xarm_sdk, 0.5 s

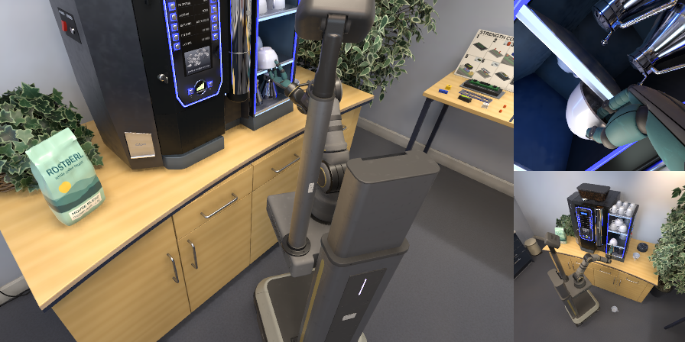R 612 47 1153, 33 26 91, 70 57 -42, 0, tips 12 33 104, 19 43 105, 3 45 105. Base. Camera -634 460 1667, 74 -21 -64, -25 -97 3
arm.set_servo_cartesian([611.5, 47.0, 1152.6, -25.0, 0.3, -51.0])
arm.set_gripper_position(0)
arm.move_thumb(12.3, 33.1, 104.0)
arm.move_index(19.4, 43.1, 105.2)
arm.move_middle(3.4, 45.4, 105.3)
base.move(0.0, 0.0, 0.0)

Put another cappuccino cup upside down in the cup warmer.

arm.set_servo_cartesian([612.9, 46.5, 1141.4, -27.9, 0.3, -51.1])
arm.move_thumb(13.6, 52.2, 95.8)
arm.move_index(16.6, 31.7, 100.2)
arm.move_middle(3.4, 39.2, 102.2)
base.move(0.0, 0.1, 0.0)
